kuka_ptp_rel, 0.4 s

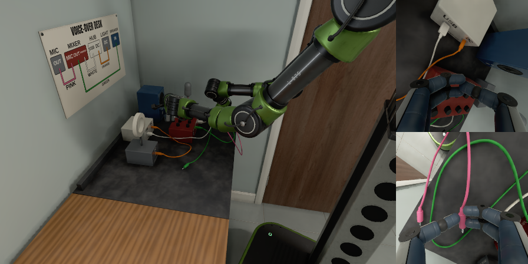R joints -9 21 62 -33 -105 -58, 551 -209 36, 0 0 -100, 43 90 0, 5, tips 0 -12 128, 12 10 130, -12 11 131. L joints -11 25 58 71 -30 101, 745 5 130, 45 -35 -82, 61 -55 57, 0, tips 0 4 129, 12 -4 130, -12 -3 130. Torso joints 717. Base. Camera 98 792 688, 43 -72 -54, -85 -53 2

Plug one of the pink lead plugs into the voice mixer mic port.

R: PTP_REL {A1 -2.17, A2 -0.54, A3 4.01, A4 -3.00, A5 1.31, A6 -10.18}
R: GRIP(0.0)
